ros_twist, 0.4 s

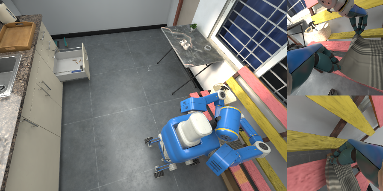R 614 -29 402, 0 0 -100, 66 -76 0, 0, tips 16 42 126, 22 53 126, 4 49 126. L 389 19 411, 24 -25 -94, -72 -69 0, 0, tips 14 -36 125, 22 -47 125, 4 -47 126. Base. Camera -544 -148 1683, 20 50 -84, 96 -28 6

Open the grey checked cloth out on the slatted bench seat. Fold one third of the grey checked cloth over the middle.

right_twist: {linear: {x: 0.000, y: 0.064, z: -0.068}, angular: {x: -0.01, y: 0.01, z: 0.05}}
right_gripper: {position: 0.000}
right_thumb: {thumb_x: 0.000, thumb_y: 0.000, thumb_z: 0.000}
right_index: {index_x: 0.000, index_y: 0.000, index_z: 0.000}
right_middle: {middle_x: 0.000, middle_y: 0.000, middle_z: 0.000}
left_twist: {linear: {x: 0.001, y: 0.069, z: -0.079}, angular: {x: 0.00, y: 0.00, z: 0.00}}
left_gripper: {position: 0.000}
left_thumb: {thumb_x: 0.000, thumb_y: 0.000, thumb_z: 0.000}
left_index: {index_x: 0.000, index_y: 0.000, index_z: 0.000}
left_middle: {middle_x: 0.000, middle_y: 0.000, middle_z: 0.000}
cmd_vel: {linear: {x: 0.000, y: 0.000}, angular: {z: 0.000}}
